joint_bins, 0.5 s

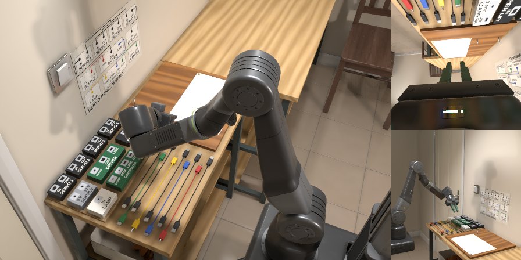R joints -8 31 98 -54 71 -55, 525 -148 187, 1 -77 -64, 100 2 0, 20. Torso joints 376. Base. Camera 99 615 1045, 27 -63 -72, -91 -40 1

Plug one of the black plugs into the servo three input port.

128 128 128 128 128 128 47 92 128 128 128
